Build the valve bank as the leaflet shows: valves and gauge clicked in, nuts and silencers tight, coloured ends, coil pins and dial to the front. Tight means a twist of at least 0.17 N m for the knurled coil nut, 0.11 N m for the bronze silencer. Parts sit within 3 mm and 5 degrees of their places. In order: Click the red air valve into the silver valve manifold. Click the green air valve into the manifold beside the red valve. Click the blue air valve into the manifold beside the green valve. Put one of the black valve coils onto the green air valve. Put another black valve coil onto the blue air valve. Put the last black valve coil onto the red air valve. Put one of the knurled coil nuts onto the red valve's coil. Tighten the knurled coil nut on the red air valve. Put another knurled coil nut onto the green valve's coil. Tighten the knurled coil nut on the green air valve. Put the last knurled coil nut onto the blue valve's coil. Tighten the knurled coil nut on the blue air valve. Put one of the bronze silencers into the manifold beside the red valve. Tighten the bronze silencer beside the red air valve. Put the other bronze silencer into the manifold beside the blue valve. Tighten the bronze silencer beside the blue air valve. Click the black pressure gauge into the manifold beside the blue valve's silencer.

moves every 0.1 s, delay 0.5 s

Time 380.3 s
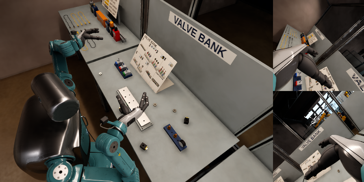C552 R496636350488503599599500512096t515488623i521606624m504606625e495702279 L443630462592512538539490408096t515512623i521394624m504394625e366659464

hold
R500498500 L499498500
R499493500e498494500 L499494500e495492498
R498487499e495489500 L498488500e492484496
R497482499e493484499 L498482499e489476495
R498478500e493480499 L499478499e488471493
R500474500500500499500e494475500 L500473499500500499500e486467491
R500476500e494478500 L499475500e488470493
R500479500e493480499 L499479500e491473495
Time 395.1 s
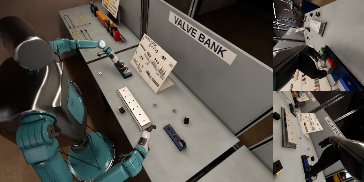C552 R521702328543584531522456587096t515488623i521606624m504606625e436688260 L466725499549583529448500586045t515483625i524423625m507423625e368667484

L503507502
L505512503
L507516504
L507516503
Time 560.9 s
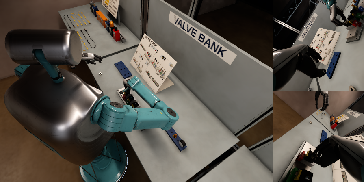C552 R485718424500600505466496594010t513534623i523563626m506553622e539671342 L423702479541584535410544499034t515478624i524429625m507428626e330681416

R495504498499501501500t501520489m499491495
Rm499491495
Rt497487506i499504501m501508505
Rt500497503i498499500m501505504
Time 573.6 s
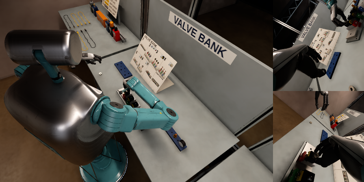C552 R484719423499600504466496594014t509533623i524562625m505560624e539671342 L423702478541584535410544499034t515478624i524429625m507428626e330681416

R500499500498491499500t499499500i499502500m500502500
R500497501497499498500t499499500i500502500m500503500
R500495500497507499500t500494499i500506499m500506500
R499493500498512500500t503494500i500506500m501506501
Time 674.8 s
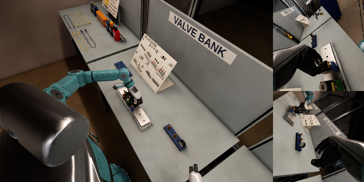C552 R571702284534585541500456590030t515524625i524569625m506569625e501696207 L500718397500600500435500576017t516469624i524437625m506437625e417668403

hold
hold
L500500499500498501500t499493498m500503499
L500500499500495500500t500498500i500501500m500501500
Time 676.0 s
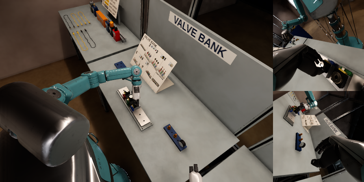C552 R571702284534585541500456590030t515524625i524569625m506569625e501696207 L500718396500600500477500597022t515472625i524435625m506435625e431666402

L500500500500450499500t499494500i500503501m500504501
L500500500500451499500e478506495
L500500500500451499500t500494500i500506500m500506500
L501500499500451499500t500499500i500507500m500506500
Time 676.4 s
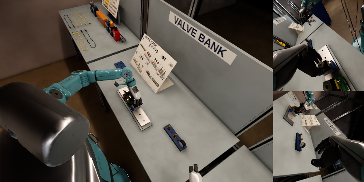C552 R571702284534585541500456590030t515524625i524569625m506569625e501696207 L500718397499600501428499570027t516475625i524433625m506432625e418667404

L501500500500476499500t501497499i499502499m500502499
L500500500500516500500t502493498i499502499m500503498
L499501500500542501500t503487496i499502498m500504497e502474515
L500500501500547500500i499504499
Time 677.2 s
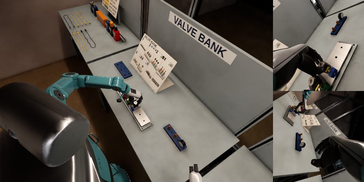C552 R571702284534585541500456590030t515524625i524569625m506569625e501696207 L500718396499600500400499494018t515470625i524436626m506437626e404670401

L500499499500553500500
L500499499500554500500e552494493
L500499499500547500500
L500499499500527501500
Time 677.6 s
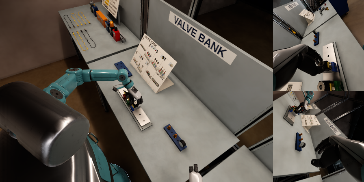C552 R571702284534585541500456590030t515524625i524569625m506569625e501695207 L500718397499600501420499560017t517469624i524436626m506437625e410665405

L499499499501510501500
Lt496489497
hold
L499499499500499500500t497493498i500504499m500502499
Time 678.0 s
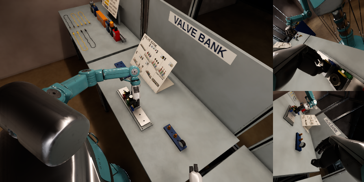C552 R571702284534585541500456590030t515524625i524569625m506569625e501695207 L500718397501600500484500599017t517469624i524436625m506437625e430665403

L499499499500495500500t499498500i500501500m500501500
L499499499500489500500t500501500i500499500m500499500
L499499500500478500500t500501500i500498500m500498500
L500500500500468500500t500501500i500497500m500498500e468501508
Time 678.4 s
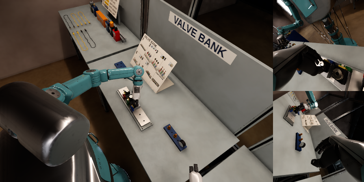C552 R571702284534585541500456590030t515524625i524569625m506569625e501696207 L500718397500600500499500600017t518469624i524436625m506438625e437663401

L500500500500464500500t501502500i500497500m500497500
L499500500500466500500t501503500m500497500
L499501500499473499500t501503499
L500501501498480499500t497494500i500504500m500505500
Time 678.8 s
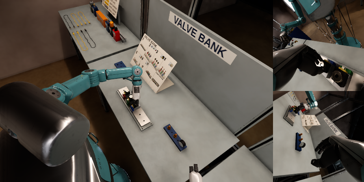C552 R571702284534585541500456590030t515524625i524569625m506569625e501696207 L500718396500600500481500598020t517472625i524435625m506437625e432664403

L500502501498482499500t497494500i500505500m500505500
L500502500498483498500t497495500i500505500m500505500
L499501500499483498500t499500500i500505500m500501500
L499501500499485498500t501489497i499504499m500505498
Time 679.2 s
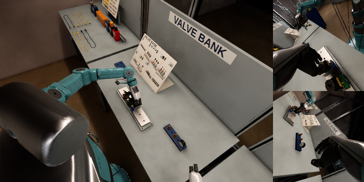C552 R571702284534585541500456590030t515524625i524569625m506569625e501695207 L500718396500600500438500579026t518474625i524433625m506433625e418664405

L500502500t503476492i498509497m500511495
L500502501500499500500t506464485i497514494m499517492
L501501501500502500500t506465484i498515493m499517491
L501501500500502500500i498516494m499518492
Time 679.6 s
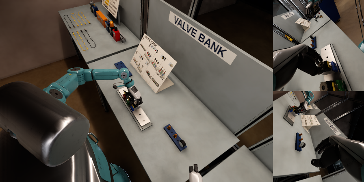C552 R571702284534585541500456590030t515524625i524569625m506569625e501695207 L500718396502600498422503563019t515471625i524437626m506437626e413664405

L501500500500502500500
L500500499500502500500t506467485m500517492
L500500499500502500500i496517494
L500501499500502500500
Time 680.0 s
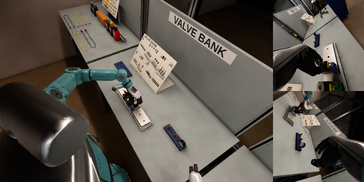C552 R571702284534585541500456590030t515524625i524569625m506569625e501695207 L499719397503600498417504555016t514469624i524438625m506438625e409664405

L500501499500503500500
hold
L500500499500502501500
L500500498500505500500
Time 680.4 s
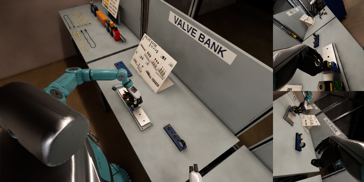C552 R571702284534585541500456590030t515524625i524569625m506569625e501695207 L500718397504600498418504557015t515468624i526437625m506438625e410664405

L500501499500511500500
L500501499500517500500
L500500499500519500500
L500501499499520501500
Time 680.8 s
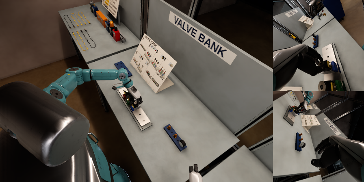C552 R571702284534585541500456590030t515524625i524569625m506569625e501695207 L500718397503600498420504560015t516468624i525437625m506438625e411664405

L499501499500520501500
L499500498500520500500i496519493m499515493
L498500498500520500500
L498500499500518501500t497467485m500513493
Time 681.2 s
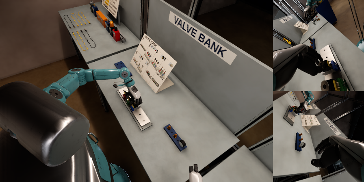C552 R571702284534585541500456590030t515524625i524569625m506569625e501695207 L500718397503600497434504575015t519468624i525437625m506439625e416665405

L499500499500511501500
Lt495468485
hold
Lt493468486m499512494
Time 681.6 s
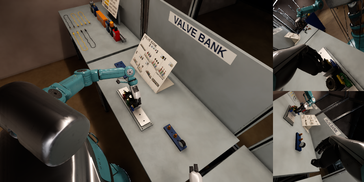C552 R571702284534585541500456590030t515524625i524569625m506569625e501695207 L500718397502600496458505591014t522468624i524437626m505441625e425665404

L499500500500500500500
hold
L500500500t492468486i497519493
hold
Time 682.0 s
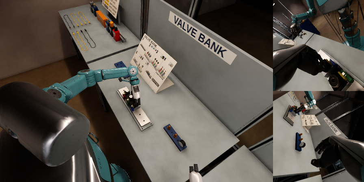C552 R571702284534585541500456590030t515524625i524569625m506569625e501695207 L500718397502600496466504594014t523468624i524436626m506441625e428665403

L500500500500500500500t495476491i498514495m501509495
L499500499500495500500t498492498i499505499m500503499
L498500499500489501500t500501500i500499500m500499500
L498500499501488501500t500501500
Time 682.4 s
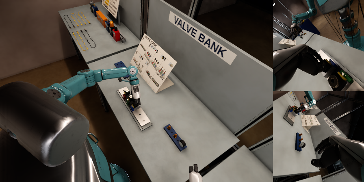C552 R571702284534585541500456590030t515524625i524569625m506569625e501695207 L500718397502600496465505594014t521468624i524436626m505441625e428665403

L499500499502491501500t500501500i500498500m500498500
L499498499503499501500t501501500i500498500m500498500
L500495499503507501500t500505500i500494500m500493500
L500493500501512501500t497506500i500496500m501491500
L500492500500513500500t495504500
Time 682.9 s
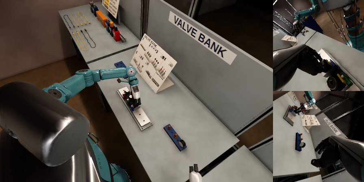C552 R571702284534585541500456590030t515524625i524569625m506569625e501695207 L500718397501600496456504590017t521470625i524435626m505440625e425666403

L501495500500508500500t495502500m501497500
Lm501500500
L500500500t498500500
hold
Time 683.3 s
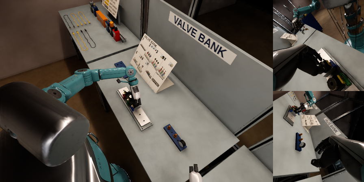C552 R571702284534585541500456590030t515524625i524569625m506569625e501695207 L500717397500600500460500592027t521474625i524431626m505433625e425665404

L500500500500499500500t499499500i500501500m500501500
L500501500500492500500
L500503499499485499500
L499504499498482499500
L500504500498481499500
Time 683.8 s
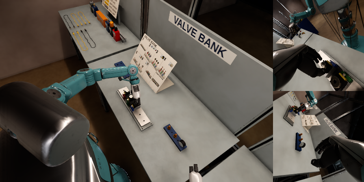C552 R571702284534585541500456590030t515524625i524569625m506569625e501695207 L500715397500600500467500594031t516476625i524430626m506430625e427664404

L500504501499480499500
L500504500499480499500
L499504500499481498500
L499504500499483498500t500496500i500504500m500503500
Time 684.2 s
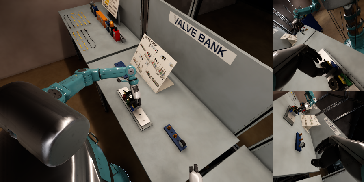C552 R571702284534585541500456590030t515524625i524569625m506569625e501695207 L500716396500600499453501588029t515475625i524431626m506431625e424665404

L500502500499490499500t500494500i500507500m500508500
Lm500510500
L500500500500501500500t500499500i500507500m500505500
L500500500500502500500t500497499i500502499m500500499
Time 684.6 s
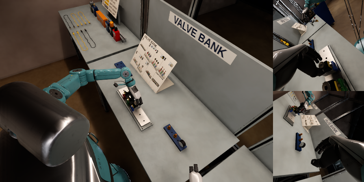C552 R571702284534585541500456590030t515524625i524569625m506569625e501695207 L500718396502600498430503571029t515475625i524431626m506431625e416666404

L500501500500503500500t501484495i499507497m500505497
Lt502471489i498512495m500511494
L500500500500502500500i498513496m499512495
L500499500500502500500t502476491i498512496m499511495
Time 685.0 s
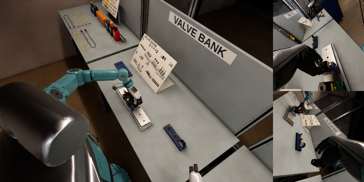C552 R571702284534585541500456590030t515524625i524569625m506569625e501695207 L500719396504600497422505562020t516473625i524437626m506438626e411666404

L501499499500502500500t502477492
L501499499500502500500
L500500500500502500500t503476491i497513495
L500500500500503500500
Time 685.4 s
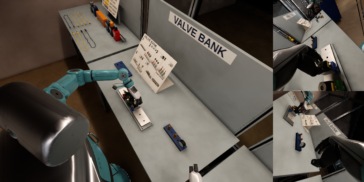C552 R571702284534585541500456590030t515524625i524569625m506569625e501695207 L500719396504600497424505564017t516470624i524438625m507438625e412666404

L500499500500509500500
L500499500500516500500t503474490i497514495m500511495
L500499500500518500500m500512495
L500499499500519500500t501474490
